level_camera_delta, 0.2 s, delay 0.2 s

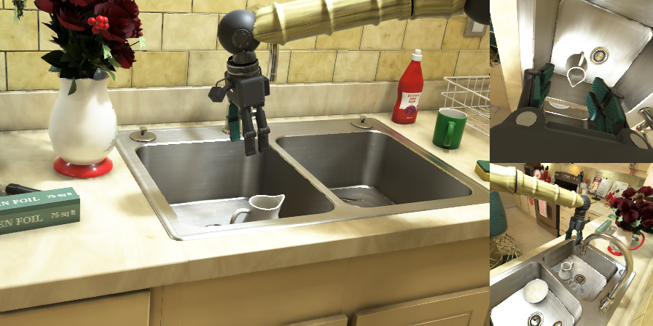R 61 503 1280, 18 98 8, -40 0 91, 68. Camera 1549, 4 40 92, 99 -10 0

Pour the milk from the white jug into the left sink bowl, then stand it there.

R502486497501500499503
